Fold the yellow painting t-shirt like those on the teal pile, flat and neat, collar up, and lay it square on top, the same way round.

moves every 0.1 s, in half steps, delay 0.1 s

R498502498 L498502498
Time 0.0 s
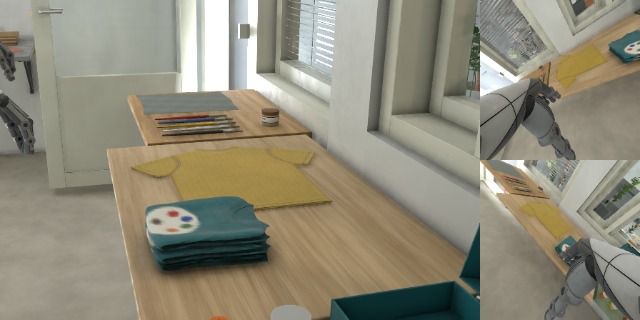C519 R397577481501600500584499555104t509490633i525612635m507613635r489613631e352595414 L362563567501600500417501445104t509510633i525388635m506387635r489387631e277576570

B502501499
B506503498
B511505496
B517507494
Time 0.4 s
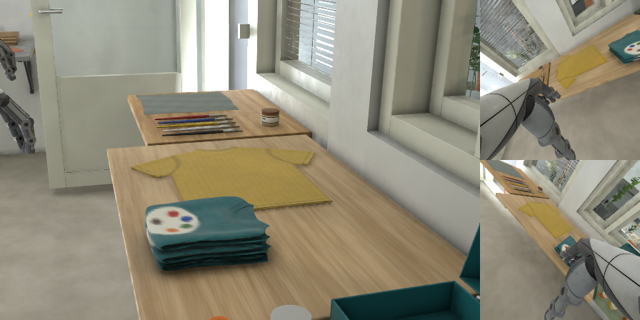C519 R398577481501600500584499555104t509490633i525612635m507613635r489613631e352595415 L363563568501600501416501445104t509510633i525388635m506387635r489387631e278577571

B524510492
R500504502 B530513490
B535515488
B539517487
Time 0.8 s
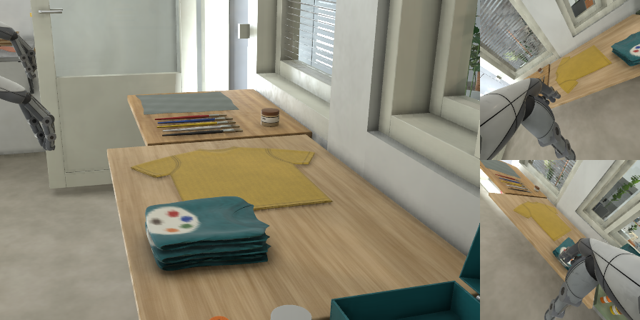C519 R405577488501600500585499552104t509490633i525612635m507613635r489613631e357595422 L373563575501600500415501447104t509510633i525388635m506387635r489387631e287576580

B543519486
B547520484
B551522482
B554523481
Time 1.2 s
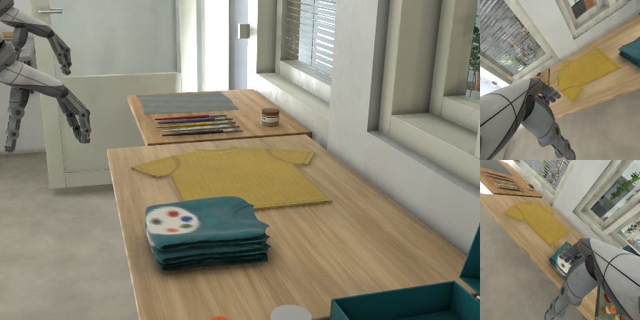C519 R420577501501600500588499548104t509490633i525612635m507613635r489613631e370595439 L393563590501600500412501452104t509510633i525388635m506387635r489387631e309576600

B556524481
B558525480
B560525480
B560525480
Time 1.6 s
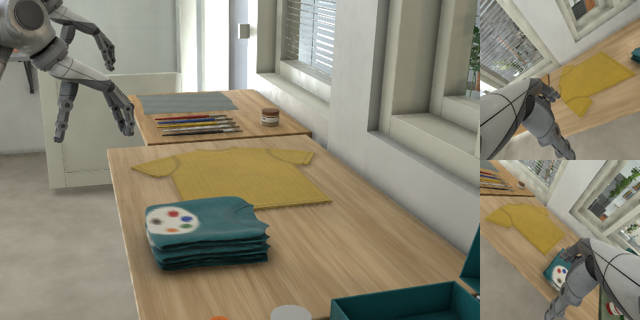C519 R438577514501600500591499542104t509490633i525612635m507613635r489613631e384595455 L416563605501600500410501457104t509510633i525388635m506387635r489387631e333576620

B560526479
B559526479
B558524480
B556523481
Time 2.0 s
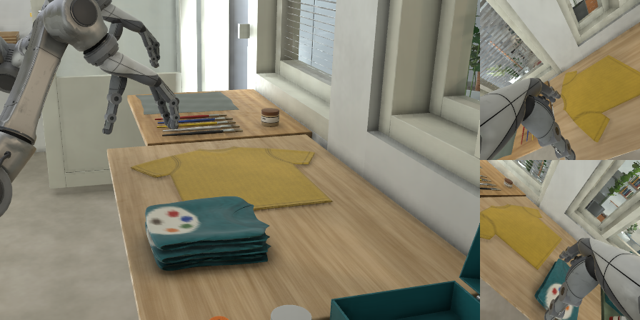C519 R457577527501600500593499537104t509490633i525612635m507613635r489613631e400595471 L441563619501600500407501463104t509510633i525388635m506387635r489387631e359577639

B554523482
B551522483
B547520484
B542518486
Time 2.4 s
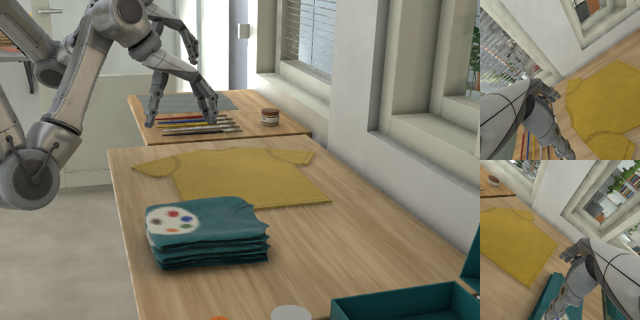C519 R475577537501600500595499532104t509490633i525612635m507613635r489613631e414595485 L463563630501600500405501468104t509510633i525388635m506387635r489387631e382577654

B538517487
B534515488
B528512490
B522509493
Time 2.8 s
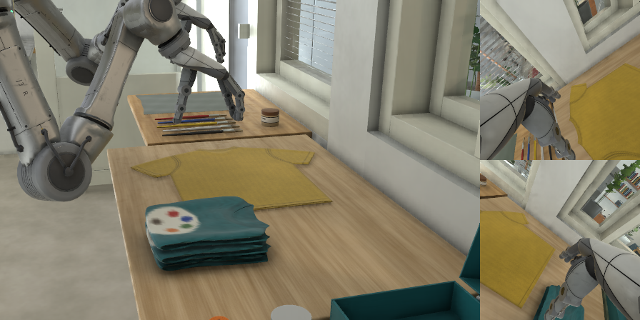C519 R485577543501600500596499529104t509490633i525612635m507613635r489613631e422595491 L477563636501600500404501471104t509510633i525388635m506387635r489387631e395577662

B517507495
B511505496
hold
hold
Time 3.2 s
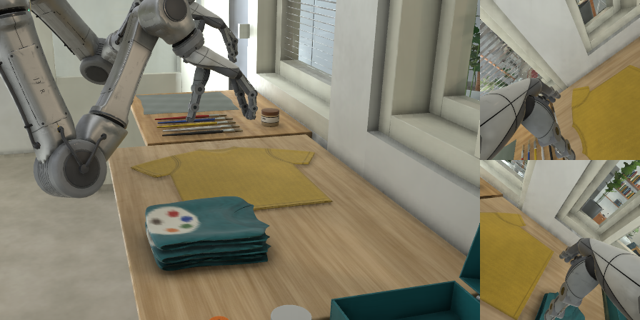C519 R491577546501600500596499527104t509490633i525612635m507613635r489613631e427595496 L483563638501600500404501472104t509510633i525388635m506387635r489387631e403577667

hold
hold
hold
hold
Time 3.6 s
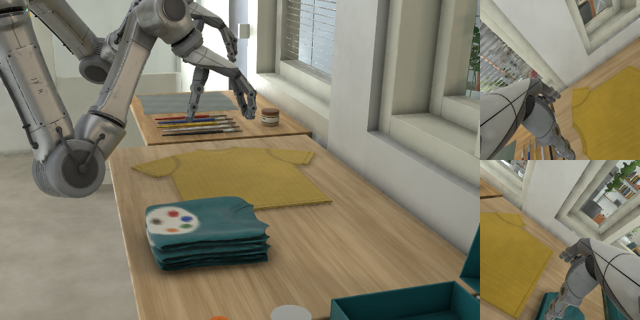C519 R490577545501600500596499527104t509490633i525612635m507613635r489613631e427595496 L483563638501600500404501472104t509510633i525388635m506387635r489387631e403577667

hold
hold
R492510499500496500500t500501500i500499500m500499500r500499500 L485510491t500499500i500501500m500501500r500501500
R490518500500492500500t501504501i500496501m500496500r500496500 L476518486t501496501i500504501m500505500r500505500
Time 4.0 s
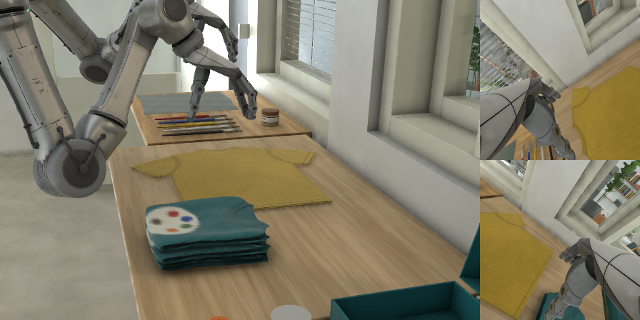C519 R490577545501600500596499528104t509490633i525612635m507613635r489613631e427595496 L483563638501600500404501472104t509510633i525388635m506387635r489387631e403577667

R488522500500490500500t501507501i500493501m500492500r500492500 L467524480t501493501i500507501m500508500r500508500
R488524500500488500500t502510500i500491500m500490500r500490500 L459530477t502490500i500510500m500510500r500510500
R488530502500486500500t502511500i500489500m500489500r500489500 L456536474t502489500i500511500m500511500r500510500
R488534502502484498500t502509500i500491499m500489500r500489500 L454540474t502490500i500509499m500511500r500511500
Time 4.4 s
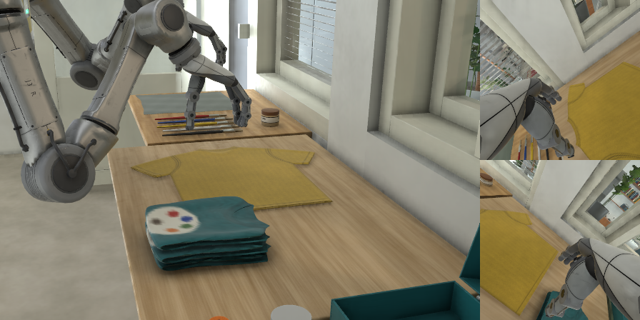C519 R487582545501600499593500537084t511501634i525601636m506602635r489602631e422596491 L474569633501600500404501472084t511499634i525399636m506399635r489398631e395582664

R486538502502482498500t501509500i500491500m500489500r500489500 L450546473t501491500i500509500m500511500r500511500
R484540501500480500500t502510500i500490500m500489500r500489500 L446550471t502490500i500510500m500511500r500511500
R484542501500480500500t502511500i500489500m500489500r500489500 L446554471t502490500i500511500m500511500r500511500
R486544502502480500500t502510500i500489500m500489500r500489500 L448558471t502490500i500511500m500511500r500511500
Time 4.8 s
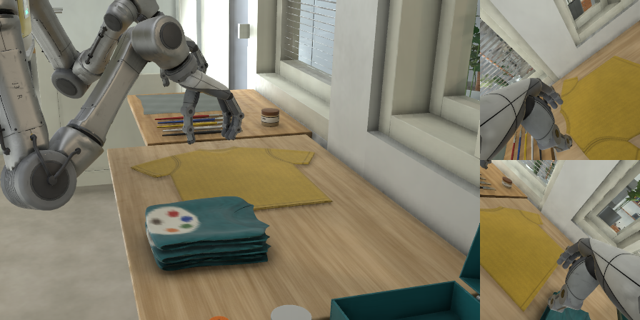C519 R484591546501600500586500550059t512513634i525588636m506588635r489588631e415597485 L463579627501600500404501472059t512487634i525412636m506412635r489412631e382587662

R488546502502478500500t502510500i500494500m500495500r500495500 L450560473t502490500i500506500m500505500r500505500
R488548502500478500500t500502500i500495500m500495500r500495500 L453560476t500497500i500505500m500505500r500505500
R488552500500478500500t500502500i500496500m500497500 L455562476t500498500i500504500r500503500e458506495
R490552498502478500500i500498500m500499500 L457562479i500502500m500501500e458504497
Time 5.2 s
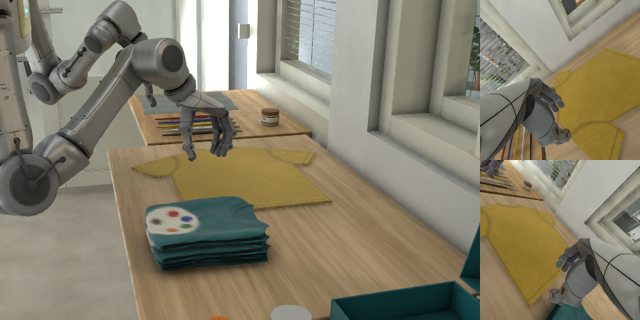C519 R482599546501600499578500562045t514520634i525581636m506581635r489581631e411596480 L454590622501600500404501472044t514480634i525419635m506419635r489419631e370590660

R492552499502478498500t501512498i500494499m500497499 L461564481t501489498i500506499m500503499
R494550501502478498500t500502500i500499500m500499500 L466566484t500498500i500501500m500501500
R493550503500478500500t500504500i500497500m500498500 L472566485t500495500i500504500m500502500
R493548503500480500500t499496501i500502500m500500501 L478564488t499504501i500498501m500499501
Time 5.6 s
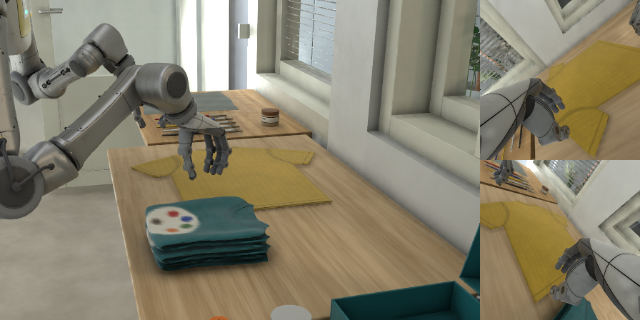C519 R481611546501600500565500576037t514525634i525577635m506578635r489580631e407595472 L445605618501600500404501472037t514475634i525423635m506422635r489420631e353591658

R494544501502482500500 L482560489i500498500
R496540501502484500500i500502500m500501500 L483556491m500499500e482498501
R498536502502486500500 L487552492t500501500
R498534502500486498500 L491546494
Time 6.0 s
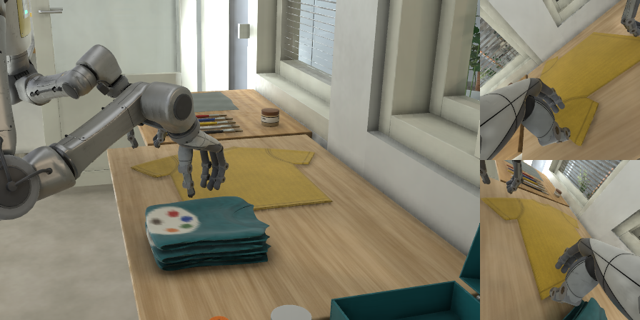C519 R480620546500600501555499584040t514523634i525579635m506579635r489580631e407593468 L442617616501600500404501472040t514477634i525421635m506421635r489420631e346590657

R498530500500490498500 L492540497
R498522500500492500500 L494530499500500498500
L496518499
hold
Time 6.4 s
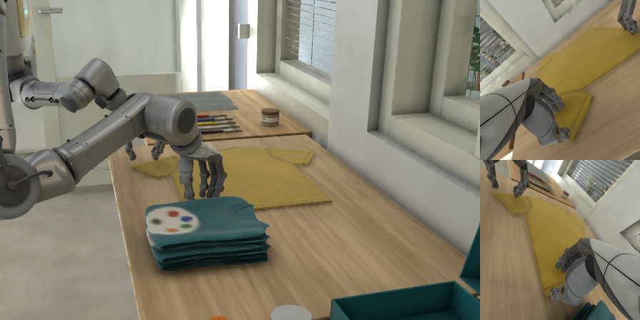C519 R480624546501600500549499587040t514523634i525579635m506579635r489580631e408593466 L441623615501600500404501472040t514477634i525421635m506421635r489420631e343590656

R500502500
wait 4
R498504502 L500504500
hold
hold
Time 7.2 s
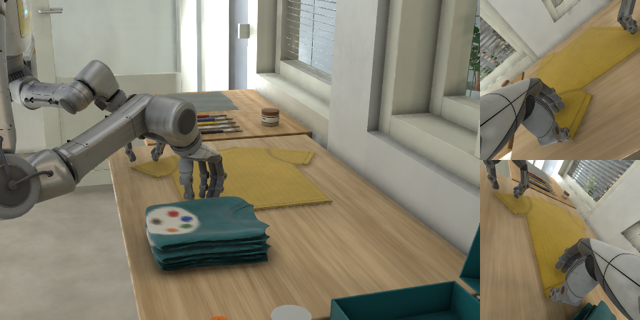C519 R480624546501600500550499587040t514523634i525579635m506579635r489580631e408593467 L441624615501600500404501472040t514477634i525421635m506421635r489420631e343590656

hold
R500504500502500500500 L500506500
R500508500 L500510500
R500512500 L500512500
R500514500502500498500 L500514500500502498500
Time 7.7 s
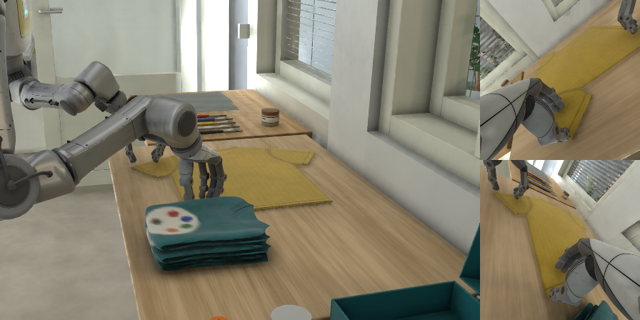C519 R480625546501600501550499587040t514523634i525579635m506579635r489580631e407593466 L441625615501600500404501472040t514477634i525421635m506421635r489420631e342590656

R500516500 L502516500
R500518502502500498500 L502518500500500498500
R500518502 L502516500
R500516500502500498500 L502516502500500498500
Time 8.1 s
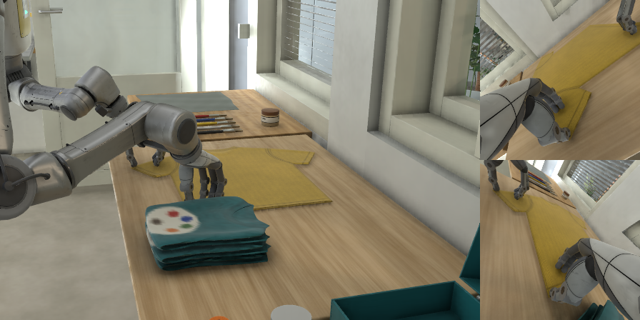C519 R480628546502600502549497587040t514523634i525579635m506579635r489580631e406593467 L441628615502600501404502473040t514477634i525421635m506421635r489420631e342590656

R500512500 L502514502
R500512500 L500514502500500498500
R500514502
hold
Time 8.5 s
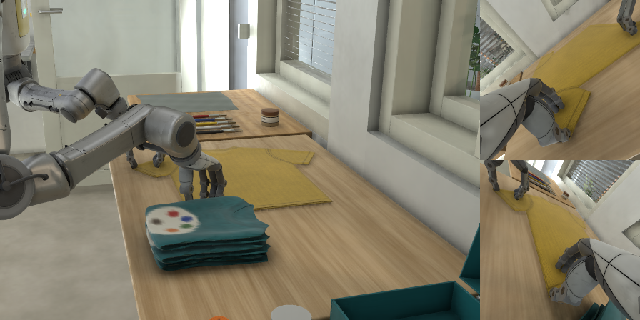C519 R480625547502600503549496587040t514523634i525579635m506579635r489580631e407593466 L442624616503600501404504473040t514477634i525421635m506421635r489421631e342590656

R498544500
hold
R498504500500500498500 L500502500500500498500t500502501i500499500m500499500r500499500
Lt499504501
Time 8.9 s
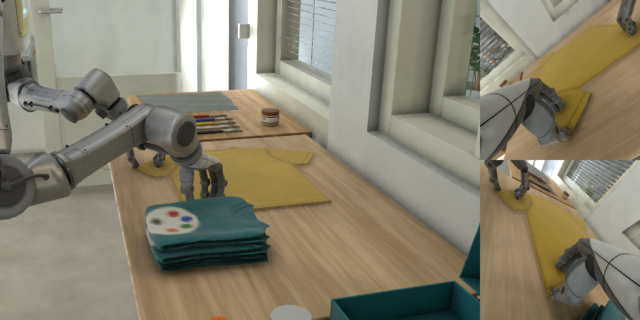C519 R480625547503600503549497587040t514523634i525579635m506579635r489579631e407593466 L442624616504600501404504473040t514476634i525421635m506421635r489420631e342590656

R502532502
R498538500502500500500 Lt500501500
L496504499
hold
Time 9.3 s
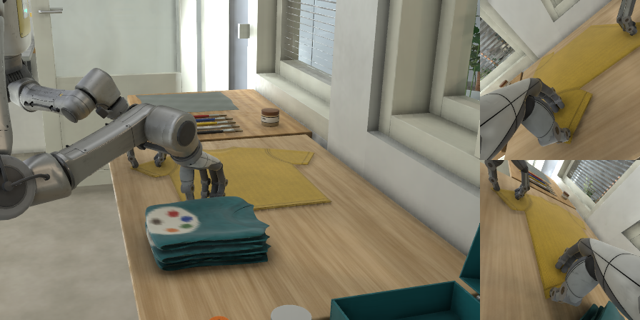C519 R481629547503600503549496587040t514523634i525579635m506579635r489579631e406593467 L442628616504600501404504473042t514478634i525420635m506420635r489420631e342590656

hold
R498506500 L498506500
R496506499 L496506499
R496508499t500499500 L496508499
R494508499 L496508497
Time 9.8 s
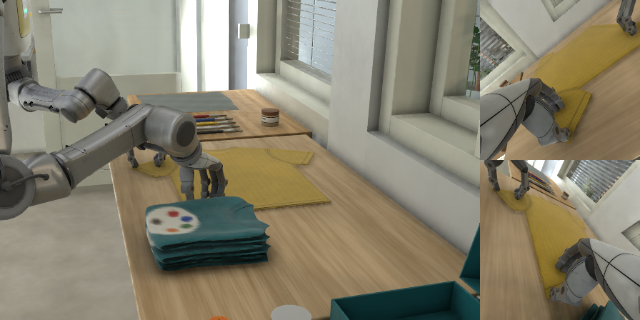C519 R480629547503600503549496587039t514524634i525579635m506579635r489579631e406593467 L442628616504600501404504473041t514477634i525420635m506420635r489420631e341590656

hold
Rt500498501 Lt499503500
hold
Rt499497501 Lt499504500i500501500m500501500
Lt499504501
R498508500t500501500i500498500m500498500r500497500 L500508500t500501501i500502500m500502500r500502500
R499510504500500502500t501504500i500494500m500494500r500494500 L502510500500498502500t500497501i500505500m500505500r500506500
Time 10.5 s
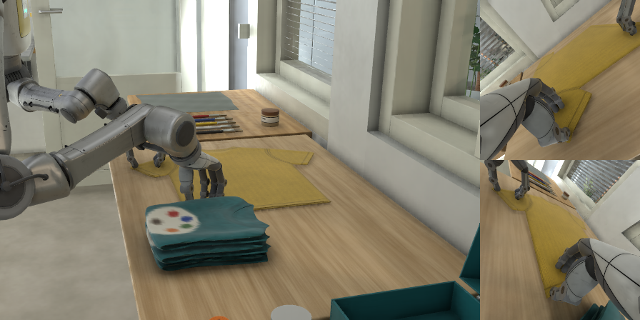C519 R480629547503600503549496587039t514524634i525579635m506579635r489579631e406593466 L442628616504600501404504473040t514477634i525420635m506420635r489420631e341590656

R501512506497500504500i500491500m500491500 L504510501499498504500t501493500i500508500m500508500r500509500
R501512508i500495500m500495500r500495500 L506512501t501495500i500505500m500504500r500505500
R500510510t500501500i500495500m500495500r500495500 L508512503t502482496i499509498m500504499r500504500
R501542508t501509498i500495499m500497499r500493500 L508542503t503471490i498516495m500508497r500504500
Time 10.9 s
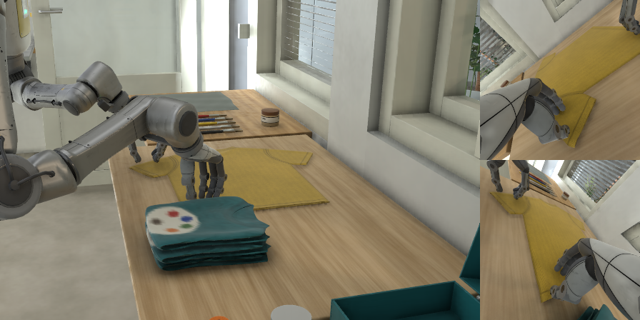C519 R481628548502600502549497587028t515527634i525571635m506571635r489572631e408593468 L444627616502600500404502473026t515470633i525428635m506426635r489427631e343591656

Rt500499500i500499500m500499500r500497500 L502516502t499503500i500499500m500500501r500501500
R500510502t500502500i500499500m500499500r500499500 Lt498512503i501494502m500501502r500502500
Rt501515497i499492498m500496499r500497500 Lt497511504i501495502m500497502r500502500
Rt503528491i498485495m500492497r500496500 Lt500488497i500505499m500501500r500503500
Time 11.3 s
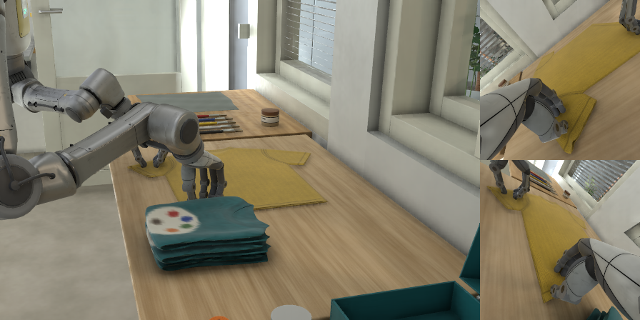C519 R480627548500600501549499587021t515530634i525567635m506568635r489568631e408593468 L443626616501600501404501472021t516468633i524430635m506431635r489431631e344591656

R504526503502500498500t503532488i498483494m500490497r500495500 Lt503471490i499515495m500506497r500503500
Rt498491503i501508502m500504501r500498500 Lt502474490i498515495m500508497
Rt497484506i502512504m500508504r500505500 Lt497513505i501491503m500498502r500498500
Ri502514504m500510504r500507500 Li501492503m500496503
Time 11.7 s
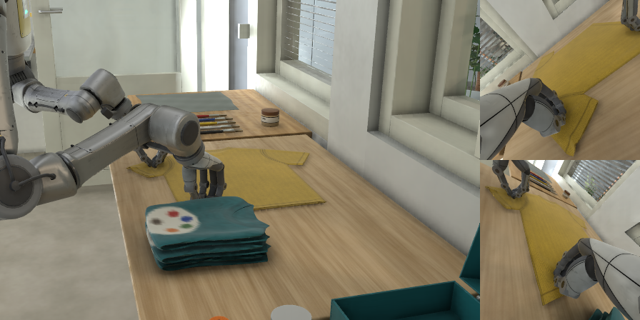C519 R481630549501600502549498587005t517542631i524561633m506565633r489565631e408593469 L444629616502600500404502473000t519450629i524438633m506436633r489433631e344591655

Rt498488504i502513504m500508504r500505500 Li501491503m500495503
Rt498489503i501511503r500501500 Lt498511502i501493503m500495503
Rt498488503i501511503m500507503 Lt498512502i501493503
Ri501505501m500504501
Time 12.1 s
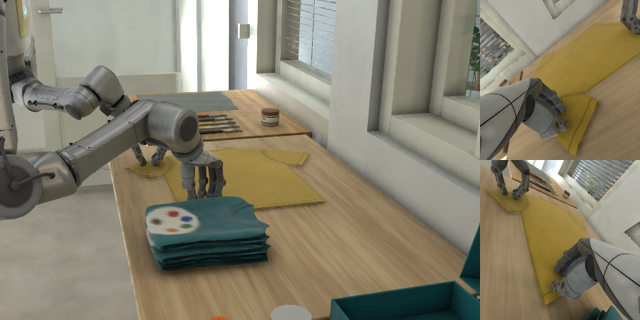C519 R481625549501600502549497587023t516533635i525572636m506571637r489569631e408593469 L444625616503600500404503473018t516465634i525430636m506431636r489431631e344591656

Rt500500499i500496499m500498499 Lt500501500i500501499m500501499
R498502500500500500500t501503499i500494499m500497499 L498504500500500500500i500503499
R500502502i499493498m500496499 Lm500502499
R506514503503500496500 Lt500499500
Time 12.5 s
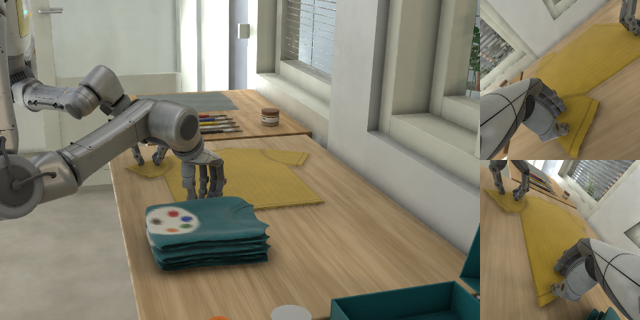C519 R481624549502600503549497587023t515531634i525570636m506570636r489569631e408593469 L445624616503600500404503473022t515468634i525430636m506431635r489430631e344591656

Ri500499500
hold
Li499500500
hold
hold
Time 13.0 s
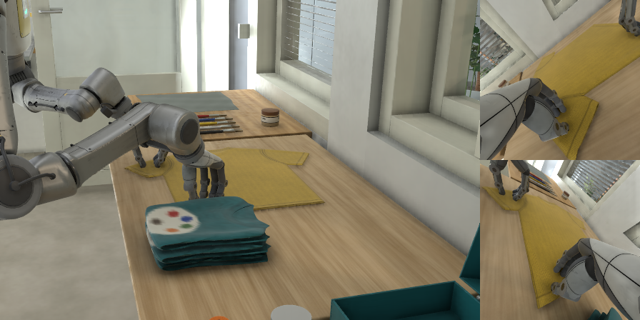C519 R481629549502600503549497587019t516533634i525568636m506569635r489569631e408593469 L444628616503600500404502473020t516467634i525431636m506431635r489430631e344591655

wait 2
R500492500t500499501i500501500m500501500r500501500 L500492500t500501500m501499500r500499500
R498484500t499495501i500505500m500504500r500505500 L498482500t499505500i500495499m501495500r500496500
R494484499t499492500i500508500m500508500r500508500 L494482499500500498500t499508500i500492499m500492500r500492500
R488492496502500498500t498490500i500511500m500510500r500510500 L490490498t498510500i500489500m500490500r500490500
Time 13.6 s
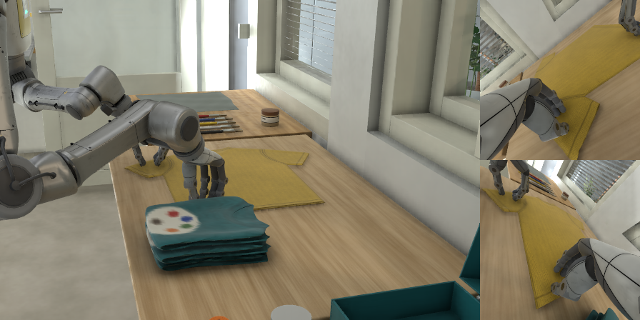C519 R481626549502600503549497587024t515530635i525571636m506571635r489572631e408593468 L444626616503600500404503473025t515470634i524429635m507429635r489428631e344591656

R485498495505500497500t498490499i500510500m500510500r500510500 L486498498501500496500t498511500i500489501m499489500r500489500
R483502495 L484504497t498511500i500489501m500489500r500489500
R483508495502500498500 L484508497501500496500t498510500i500490500m500490500r500490500
R487510496504500499500t500499500 L488510498
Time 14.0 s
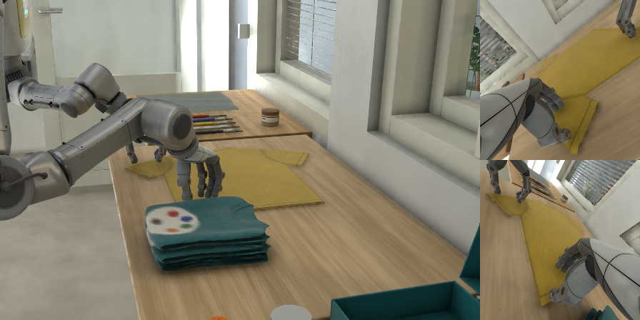C519 R478626548503600505549494587046t513519634i525582636m506582635r489583631e403593466 L441625616505600501404505473052t513483634i524415636m507415635r489415631e340590655

R492512497 L492512499
R496514499 L498512498
R498512500 L500510500
R498508500 L500508500
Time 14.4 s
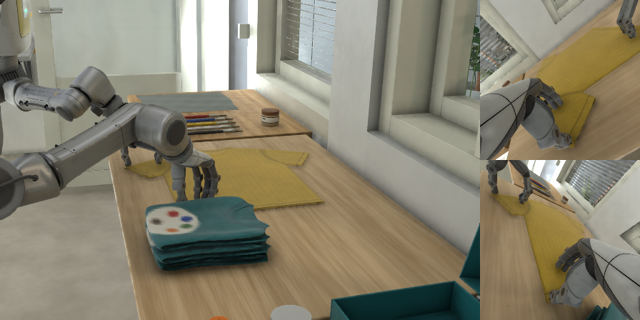C519 R476628548504600507549493587047t513519634i525582636m506582635r489583631e401593466 L440627615506600501404506473061t512488634i524410635m507411635r489410631e339590655

R498506500 L500508500
hold
L500504500
R500504500 L500504500
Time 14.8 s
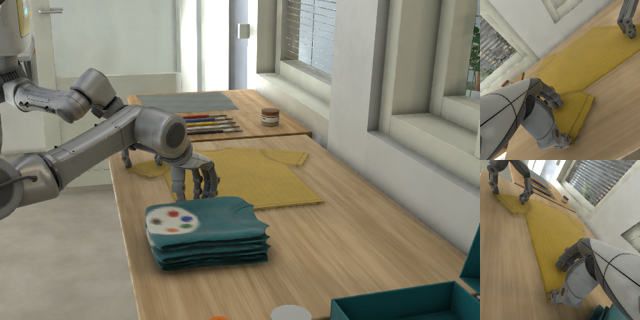C519 R476628548504600506549493587047t513519634i525582636m506582635r489583631e401593466 L440628615505600501404505473061t512488634i524410635m507411635r489410631e339590655

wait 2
R500502502498500500500t500502500i500497500m500498500r500498500 L502502500t501497500i500502500m500502500r500502500
R501502504496500501500t501505500i500494500m500495500r500495500 L504502501500500502500t501493500i500505500m500505500r500505500
R503504505 Lt501494500
R501504504t501505500i500494500m500495500r500495500 L502504500t501495500i500505500m500505500r500505500
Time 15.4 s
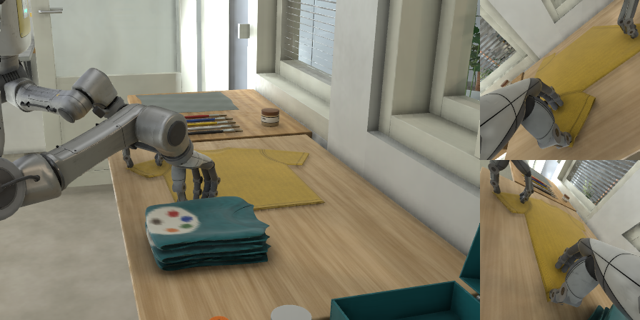C519 R477629548503600504549495587039t514522634i525577636m506578635r489579631e403593467 L441628616504600501404504473052t513483634i524414635m507414635r489414631e340590655

Rt501504500i500494500m500495500r500495500 Lt501496500i500505500m500505500r500505500
Rt501504500i500494500m500495500r500495500 L500502500i500505500m500505500r500505500
Rt501504500i500494500m500495500r500495500 Lt501496500i500505500m500505500r500505500
Rt501504500i500494500m500495500r500495500 Lt501496500i500505500m500505500r500505500
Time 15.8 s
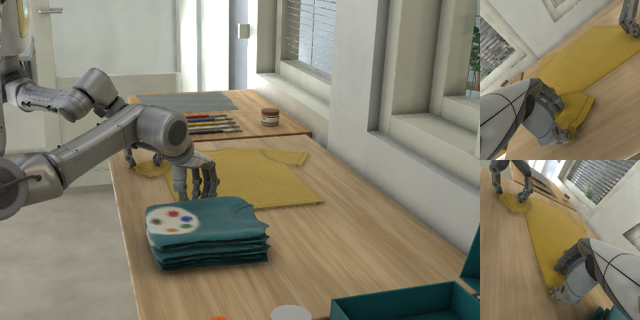C519 R476629548503600504549495587029t515527634i525570636m506572635r489573631e403593467 L441628616504600501404504473043t514479634i524420635m507420635r489420631e340590655

Rt501504500i500494500m500495500r500495500 Lt501496500i500505500m500505500r500505500
Rt501504500i500494500m500495500r500495500 Lt501496500i500505500m500505500r500505500
Rt501504500i500493500m500495500r500495500 Lt501496500i500505500m500505500r500505500
Rt501504500i500493500m500495500r500495500 Lt501496500i500505500m500505500r500505500
